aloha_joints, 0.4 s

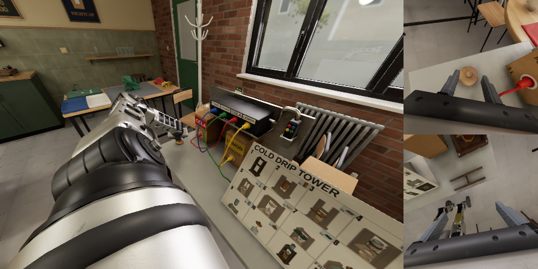R joints -14 119 19 127 115 -76 42, 325 -302 326, 0 0 -100, 0 -100 0, 110. L joints 26 84 -72 63 49 -28 -91, 307 766 63, 23 60 -76, 93 -36 0, 50. Torso joints 479. Base. Head 60 35. Camera 84 76 589, 41 71 -58, 87 -50 0
[0.461, 1.468, -1.249, 1.097, 0.851, -0.487, -1.594, 0.45, -0.239, 2.085, 0.337, 2.216, 2.013, -1.325, 0.738, 1.00, 0.479, 0.000, 0.000, 0.000, 1.050, 0.618]

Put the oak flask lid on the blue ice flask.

[0.468, 1.366, -1.252, 0.930, 0.914, -0.433, -1.695, 0.45, -0.239, 2.085, 0.336, 2.216, 2.013, -1.325, 0.738, 1.00, 0.479, 0.000, 0.000, 0.000, 1.049, 0.618]
